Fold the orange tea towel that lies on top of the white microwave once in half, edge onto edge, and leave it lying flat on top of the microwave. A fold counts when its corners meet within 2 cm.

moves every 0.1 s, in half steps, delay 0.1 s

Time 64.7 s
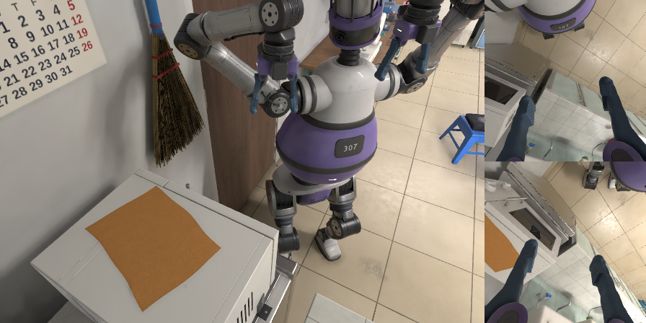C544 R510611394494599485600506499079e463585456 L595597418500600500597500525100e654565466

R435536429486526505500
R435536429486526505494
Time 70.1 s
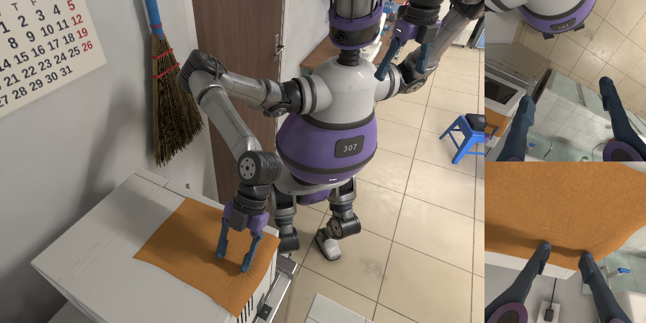C544 R489654326471584454586502449046e472592422 L594597418500600500597500525100e654565466

R523474481515500525500e554492454
R527484471517500529500e563500443
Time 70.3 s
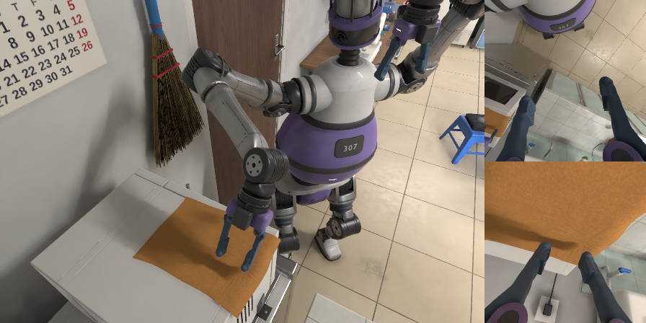C544 R491650325464583458585512449046e478591417 L595596418500600500597500525100e654565466

R525492471517500529500e563506443
R523496475517500527500e558514449
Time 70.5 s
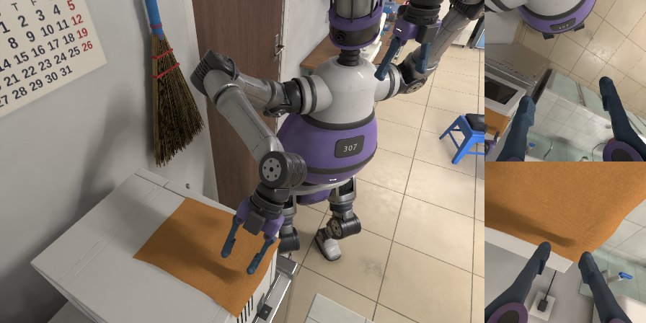C544 R494648321452581465583527451046e485592410 L595597418500600500597500525100e654565466

R521498479517498527500e554520450
R519502481517498529500e548530452
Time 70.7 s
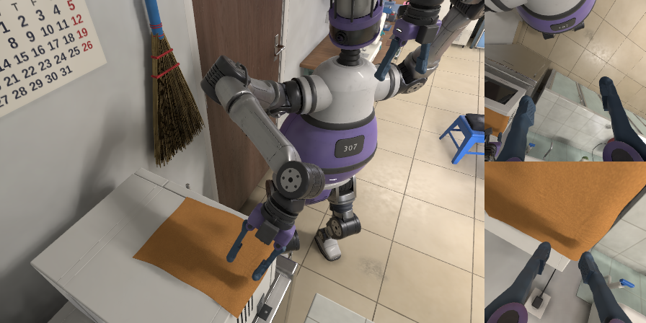C544 R496648319446578469580536453046e491594405 L595597418500600500597500525100e654565466

R517506481515500529500e534550450
R515508481515500529500e524568449
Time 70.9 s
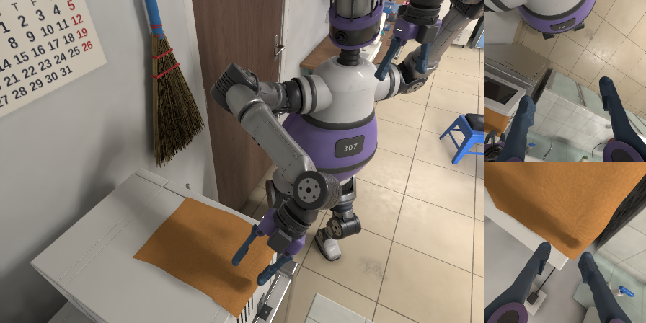C544 R499648317438574473576548456046e495599399 L595597418500600500597500525100e654565466

R511510484515500525500e518574453
R509510488511500521500e514570463
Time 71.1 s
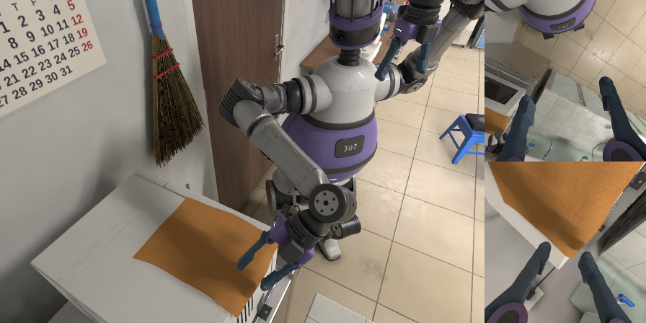C544 R500649315431568478570558459046e498608394 L595597418500600500597500525100e654565466

R502506494505500512500e505544480
R500502498
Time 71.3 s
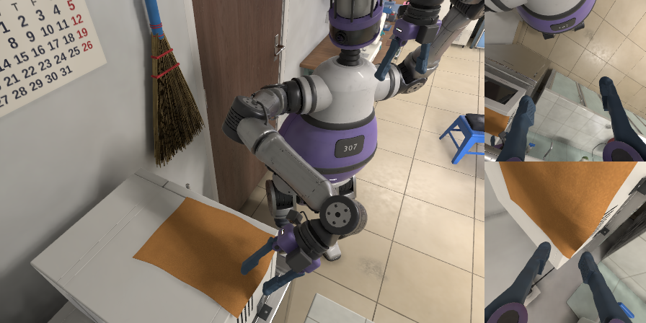C544 R501650313426564481566564461046e499613391 L595597418500600500597500525100e654565466

hold
hold
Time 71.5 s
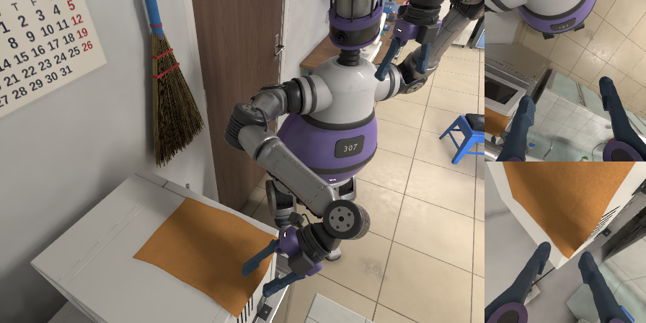C544 R501650313426564480566564461046e499613391 L595596418500600500597500525100e654565466

R504520502
R502538506e496502500
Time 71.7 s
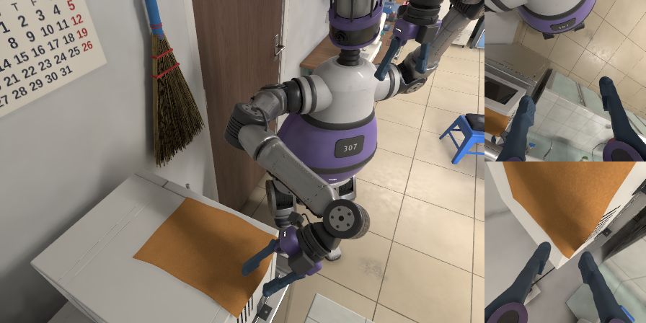C544 R501650313426564480566564461046e498614391 L595597418500600500597500525100e654565466

R490536510e490492506
R477524515e479486513
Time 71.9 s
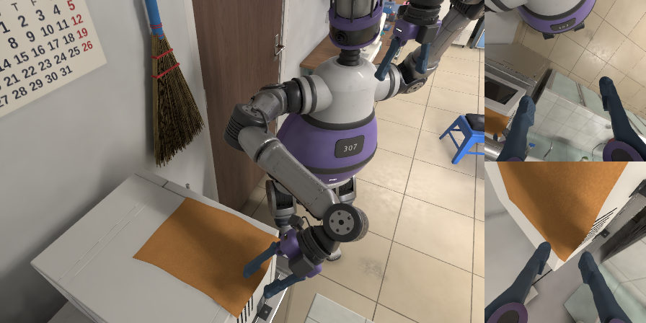C544 R501655314426564480566565461046e497613392 L595597418500600500597500525100e654565466

R471514519
R471504517
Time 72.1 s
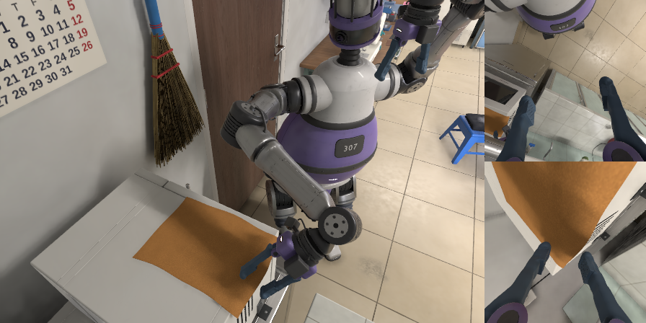C544 R497658317426564480566564461046e494612393 L595597418500600500597500525100e654565466

R482488509
R494474504500500500496
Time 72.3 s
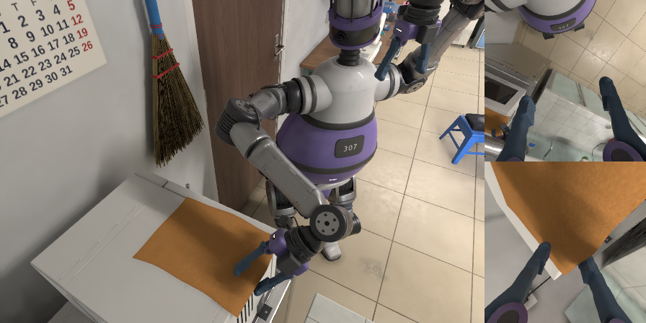C544 R495657318426564480566564461046e492611395 L594597418500600500597500525100e654565466

R500468502
R500470500500500500493
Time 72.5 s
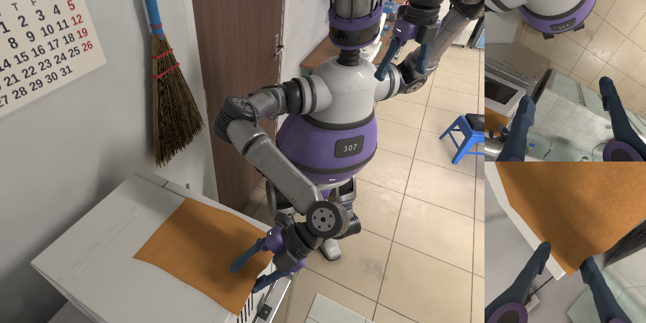C544 R495654318426564480566564461042e492610395 L595597418500600500597500525100e654565466

R494474504
R490482508500500500494
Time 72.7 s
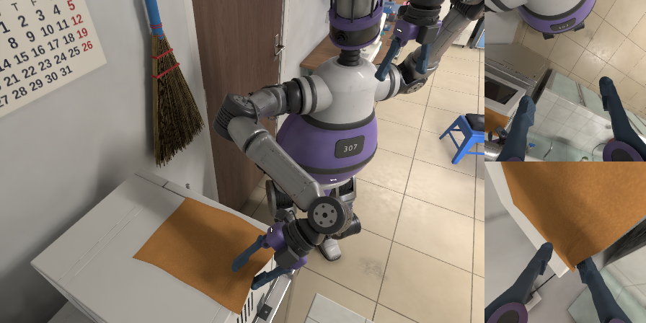C544 R494651318426564480566564461038e492608396 L595597418500600500597500525100e654565466

R490492506
R494500502500500500486
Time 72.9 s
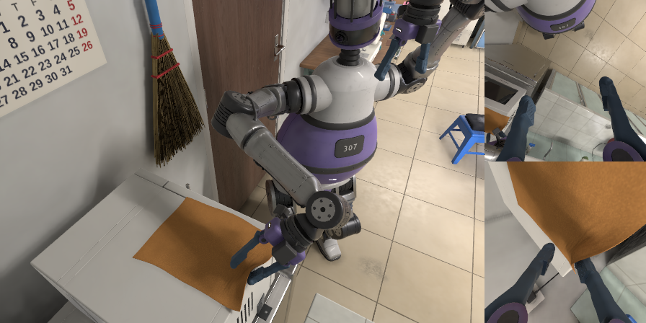C544 R494650319426564480566564461032e491608397 L594596418500600500597500525100e654565466

R500506500
R506510496500500500481
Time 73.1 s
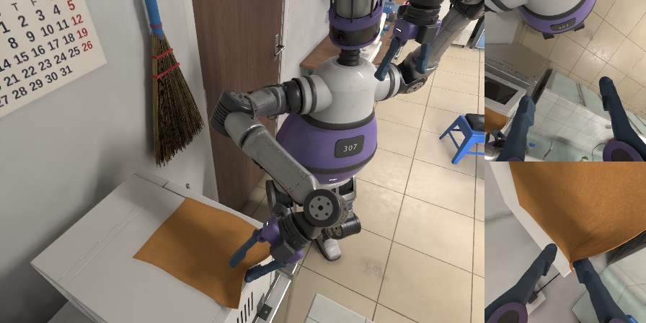C544 R493650319426564480566564461018e491608397 L595597418500600500597500525100e654565466

R510512494
R510512494
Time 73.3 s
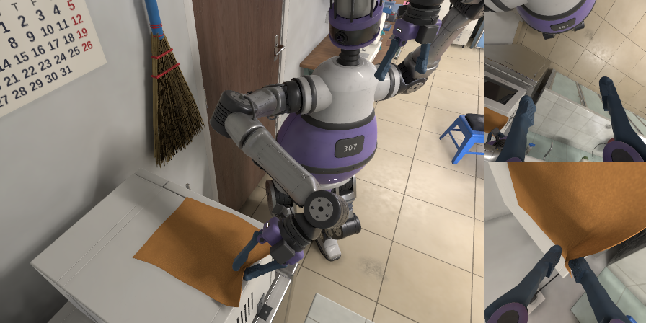C544 R494651318426564480566564461001e492608396 L595597418500600500597500525100e654565466

R506508496
R500502500
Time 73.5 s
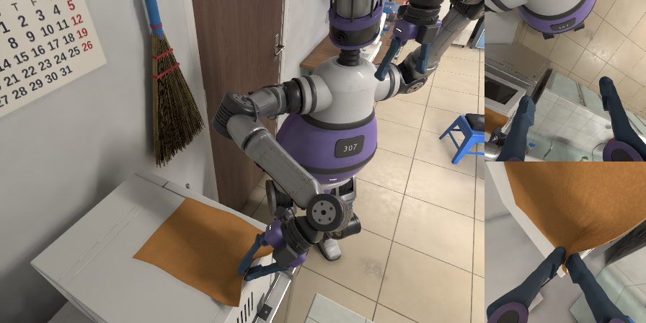C544 R495652318426564480566564461001e493609396 L595597418500600500597500525100e654565466

R498498502
R496496502
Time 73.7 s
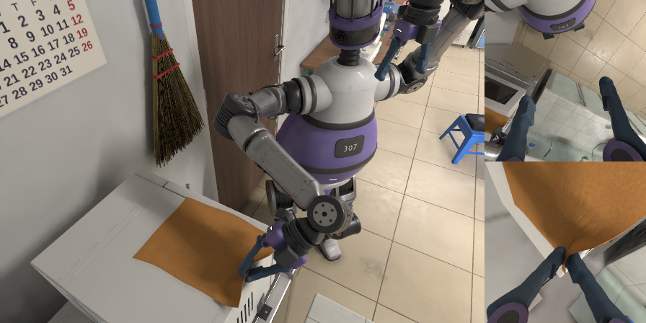C544 R495652318426564480566564461001e492609396 L595597418500600500597500525100e654565466

R494494504498500496500
R490492506494500490500
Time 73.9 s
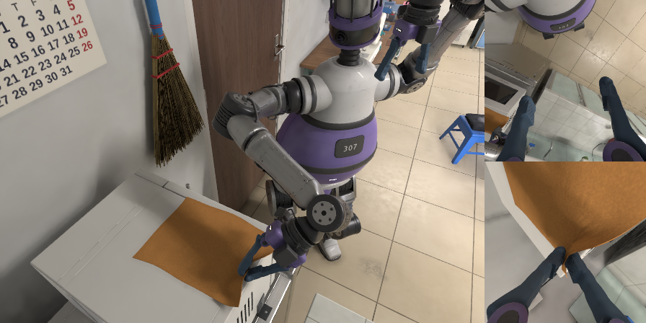C544 R494652318426564480566564461001e491608396 L595597418500600500597500525100e654565466

R484488509491502484500
R479486513489502481500e459486530
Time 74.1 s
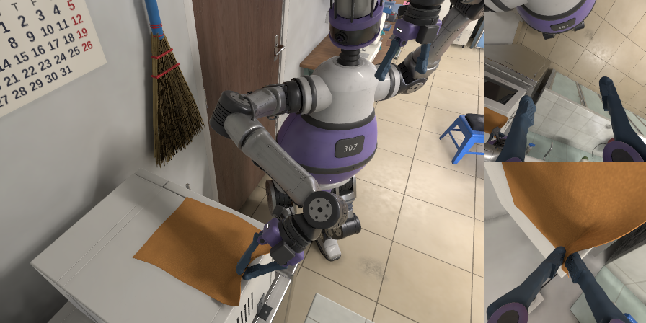C544 R493651319429567478569560459001e487608398 L595597418500600500597500525100e654565466

R481486511489500481500e461486530
R486488509491500486500
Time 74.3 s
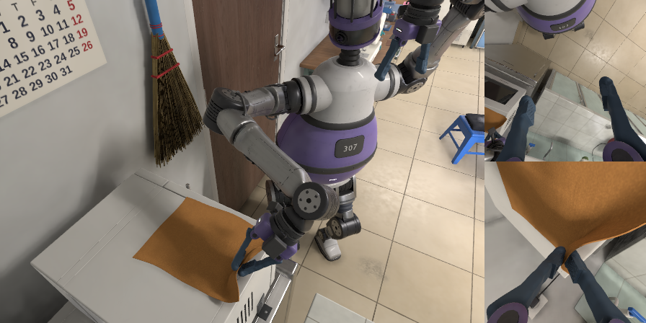C544 R490649321436572474574551456001e483606402 L595597418500600500597500525100e654565466

R492494506494500492500
hold
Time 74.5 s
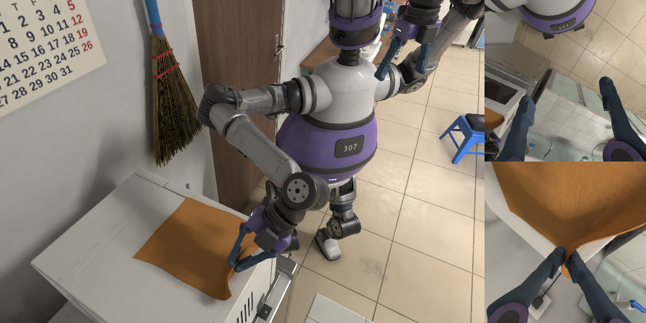C544 R489648321438574473576547455001e480606404 L595597418500600500597500525100e654565466

hold
hold
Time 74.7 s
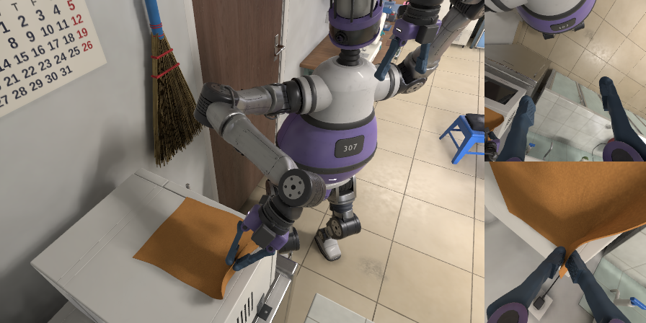C544 R489648321438574473576547455001e480606404 L595597418500600500597500525100e654565466

hold
hold
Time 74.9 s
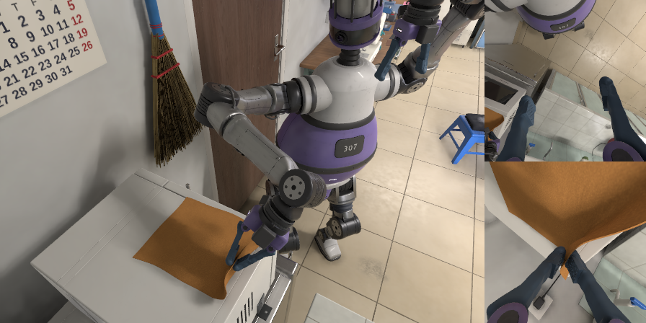C544 R489648321438574473576547455001e480606404 L595597418500600500597500525100e654565466

R488494503500500496500
R475488511498498494500
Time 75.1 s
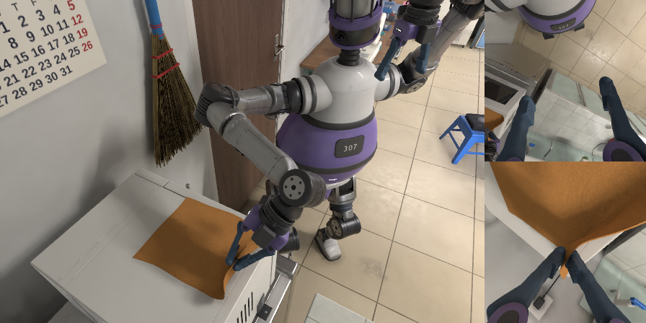C544 R488648322439574473576546455001e479606404 L595597418500600500597500525100e654565466

R465484518494498492500
R455482524492498490500
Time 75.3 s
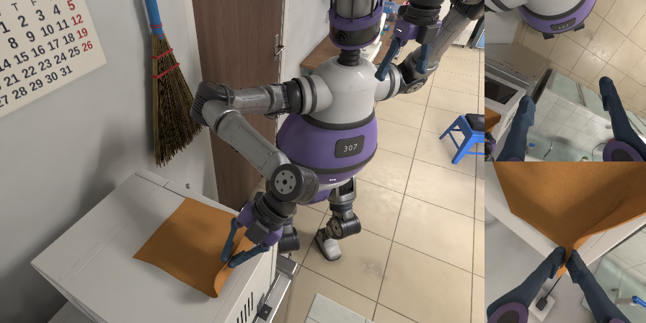C544 R485646324441575471578543455001e475606408 L595597418500600500597500525100e654565466

R443482529495498488500
R434484535495498488500
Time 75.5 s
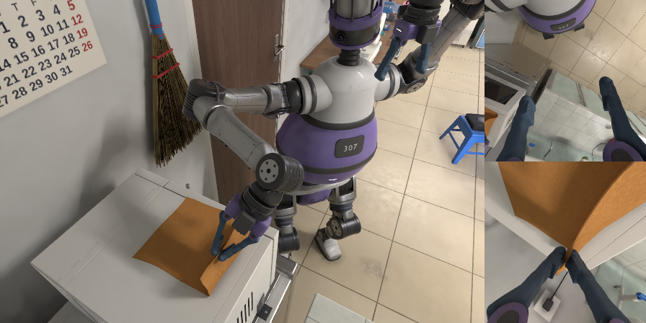C544 R478644327445577468581538455001e468607413 L595597418500600500597500525100e654565466

R430488537493500488500e435536555
R430492537493500488500
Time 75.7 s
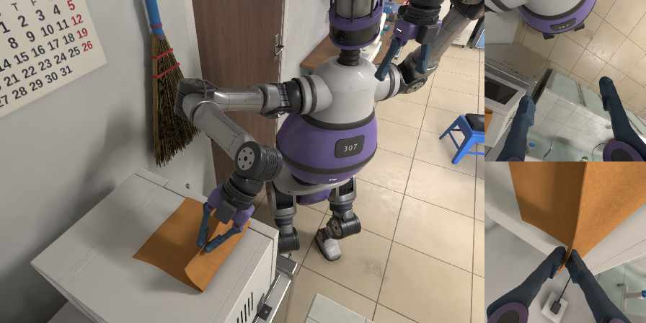C544 R471642331449579466583533454001e461611419 L595597418500600500597500525100e654565466

R430498537493500486500
R436504535493500484500
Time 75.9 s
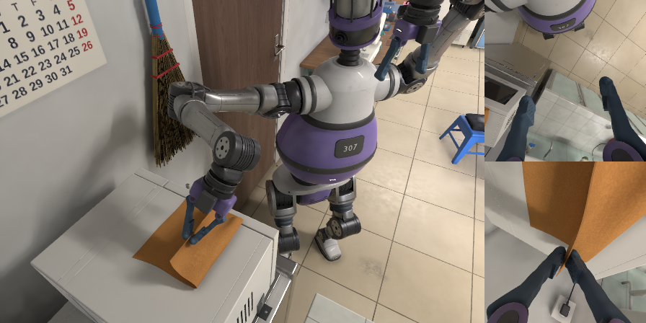C544 R463642335454581463584527454001e455616425 L595597418500600500597500525100e654565466

R445508529489502479500
R453512524485502475500
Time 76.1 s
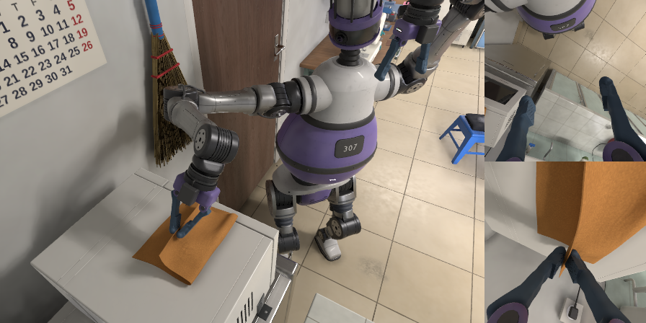C544 R457643338460582460586518452001e450622431 L595597418500600500597500525100e654565466

R463520520485500473500
R469524519485500473500
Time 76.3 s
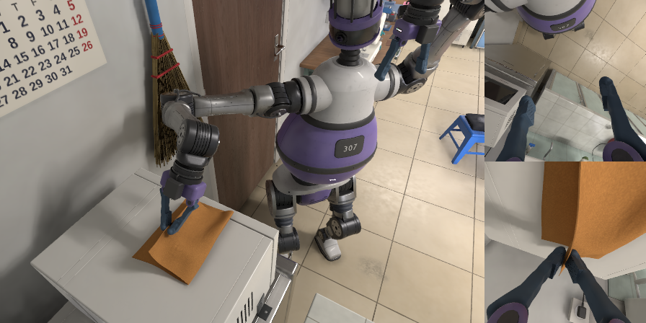C544 R452645341469584455587507452001e446630435 L595597418500600500597500525100e654565466

R475522513483500471500
R482518509483500471500
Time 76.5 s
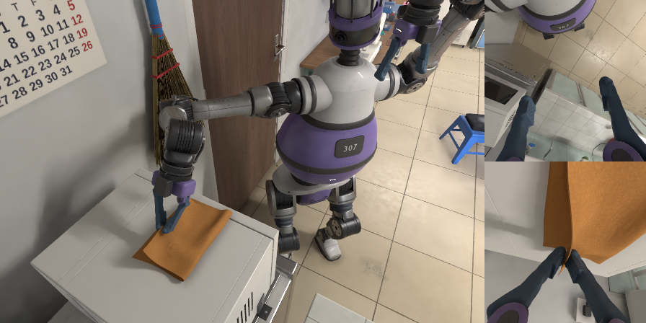C544 R450647342478584450587494452001e444637439 L595597418500600500597500525100e654565466

R484518509487500477500
R486520509491500484500
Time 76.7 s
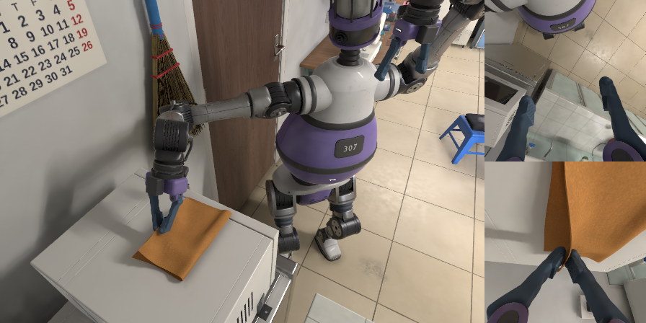C544 R448650343486583445586483452001e443643442 L595597418500600500597500525100e654565466

R488520507494500490500
R490516506
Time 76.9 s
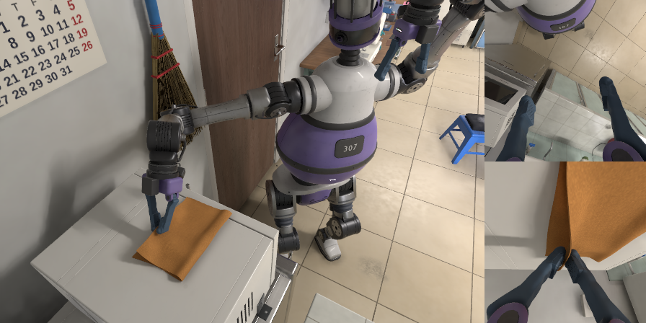C544 R446652344490582443586478453001e443647444 L595597418500600500597500525100e654565466

R494508502500500498500
R500502500
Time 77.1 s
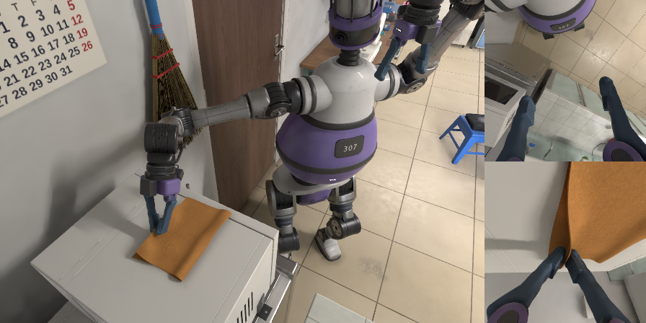C544 R445653344490582443585478453001e443648444 L595597418500600500597500525100e654565466

hold
hold
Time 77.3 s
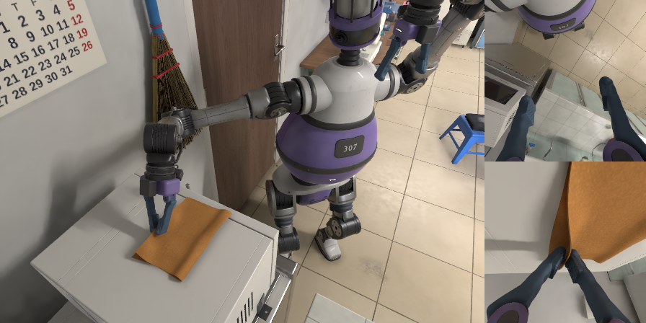C544 R446653344490582443585478453001e443648444 L595597418500600500597500525100e654565466

hold
R498500502500500500513
R496498502500500500528
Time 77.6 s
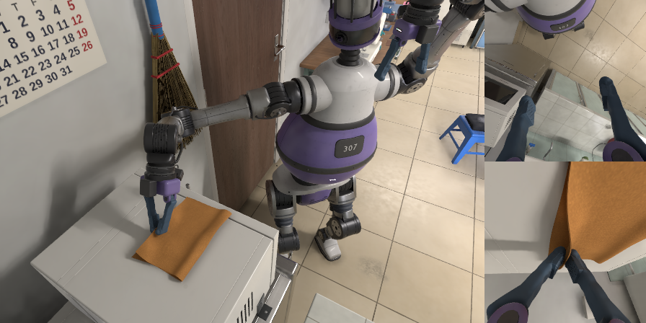C544 R445653344490582443585478453001e443648444 L595597418500600500597500525100e654565466

R494496504
R492494504500500500522
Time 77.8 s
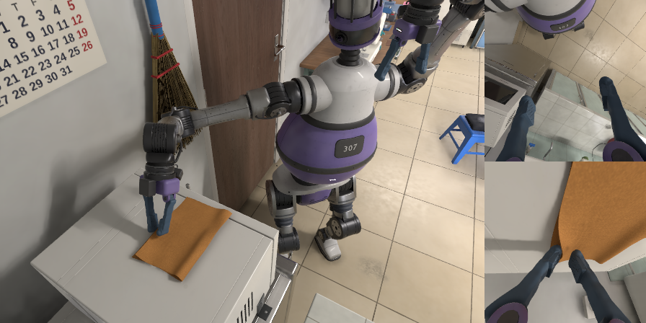C544 R445652345490582443585478453029e443648444 L595597418500600500597500525100e654565466

R492492504
R494486504500500500505
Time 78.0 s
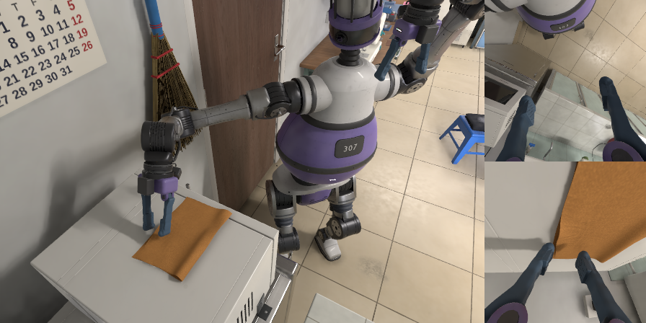C544 R444652345490582443585478453036e443648444 L595597418500600500597500525100e654565466

R494472504
R496458502500500500505
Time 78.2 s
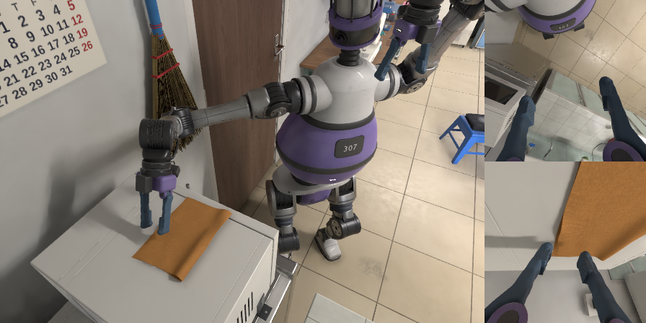C544 R443649346490582443585478453041e443647444 L595597418500600500597500525100e654565466

R500446502
R508440500
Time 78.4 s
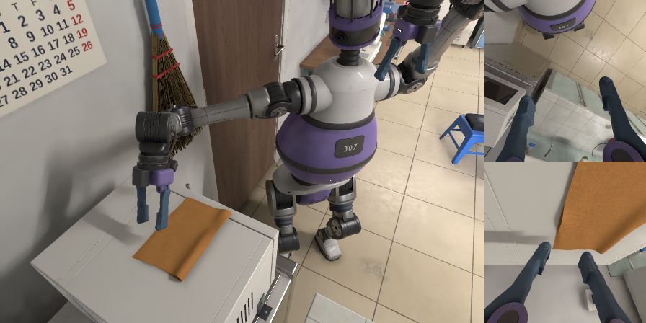C544 R443643346490582443585478453046e443643443 L595597418500600500597500525100e654565466

R526438501
R546440504500502500503
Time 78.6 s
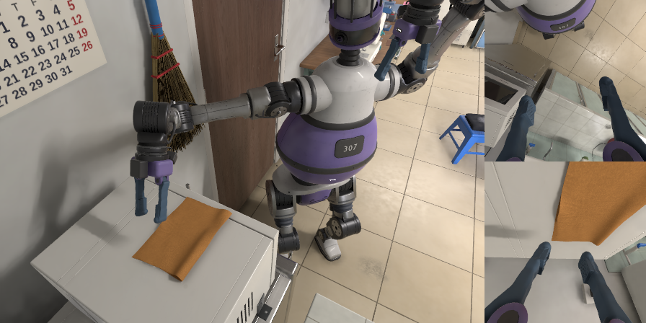C544 R446636346490582443585478453046e443639441 L595597418500600500597500525100e654565466

R562448505
R570458505
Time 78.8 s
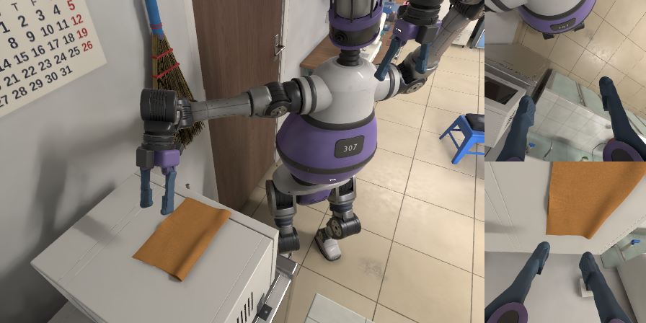C544 R454629347490582444585478452049e444634440 L595597418500600500597500525100e654565466

R570470505
R562482505
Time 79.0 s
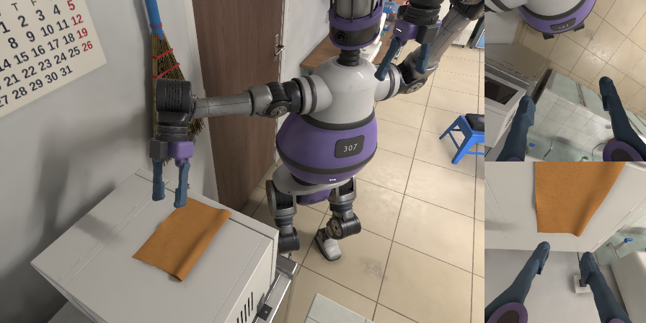C544 R462626348490582443585478452049e445630438 L595597418500600500597500525100e654565466

R538492502
hold
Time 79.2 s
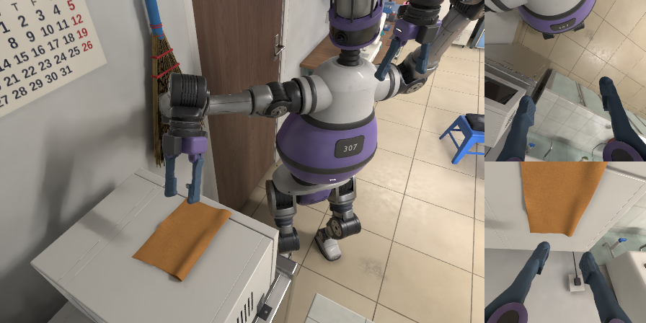C544 R465625348489582444585478452049e446628438 L595597418500600500597500525100e654565466

hold
hold
